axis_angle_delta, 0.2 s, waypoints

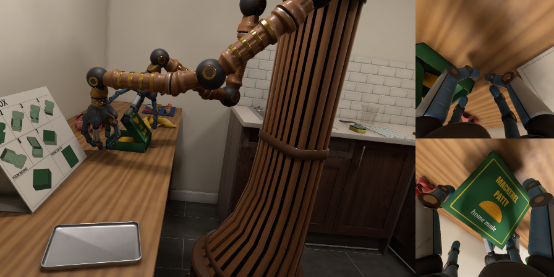R 623 -185 987, 36 -10 -93, 28 96 0, 170, tips 0 -98 180, 115 0 177, 1 92 179, -115 0 177. L 745 -68 883, -7 -22 -97, 28 93 -23, 78, tips 0 15 180, 30 0 179, -3 -82 180, -30 0 179. Camera 733 1163 1297, -33 -90 -28, -94 30 13

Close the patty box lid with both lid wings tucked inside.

right position: 0.6 -0.2 -0.6; rotation: 0.48 0.88 0.00 1.9; gripper: 15.5; thumb: 0.0 1.1 0.1; index: 0.0 0.0 0.0; middle: 0.0 -1.8 0.2; ring: 0.0 0.0 0.0
left position: 0.0 0.1 -0.2; rotation: 0.97 -0.24 0.09 0.3; gripper: 7.6; thumb: 0.0 0.0 0.0; index: -0.1 0.0 0.0; middle: 0.0 0.2 0.0; ring: 0.0 0.0 0.0
